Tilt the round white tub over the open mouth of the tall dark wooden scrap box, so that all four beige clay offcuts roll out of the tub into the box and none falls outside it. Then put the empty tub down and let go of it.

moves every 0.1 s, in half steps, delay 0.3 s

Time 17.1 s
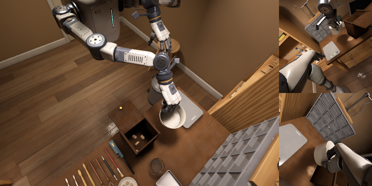C559 R536642317482597484571502430000t517540624i520553626m506550624r488550622l473551608e462593360 L528621394500600500437500578096t515512623i521394624m504394625r487393622l472396602e553590465

R498588498496484502500
R498574498498488500500
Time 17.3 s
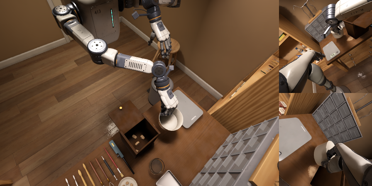C559 R536651317480596479576501435000t517540624i520553626m506550624r488550622l473551608e461599360 L528621393500600500437500578096t515512623i521394624m504394625r487393622l472396602e553590465

R498562498498490500500
R498548498498494500500t494535480i498474486r500494497
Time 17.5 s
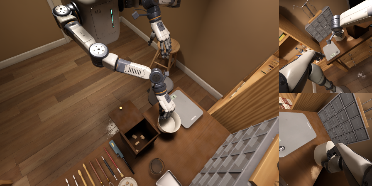C559 R536664317480594473582501443000t517540624i520553626m506550624r488550622l473551608e461604360 L528621393500600500437500578096t515512623i521394624m504394625r487393622l472396602e553590465

R498536498498496500500
R498520498
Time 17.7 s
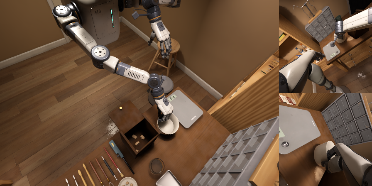C559 R536671317481594472584501446000t517540624i520553626m506550624r488550622l473551608e461608362 L528621393500600500437500578096t515512623i521394624m504394625r487393622l472396602e553590465

Ri498475487r501493497
hold
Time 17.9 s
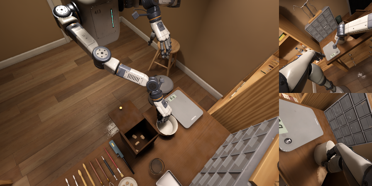C559 R536676316482594471585500448000t517540624i521553626m506550624r488550622l473551608e462611364 L528621393500600500437500578096t515512623i521394624m504394625r487393622l472396602e553590465

hold
Rt496519492i499487495m499496498r501497499
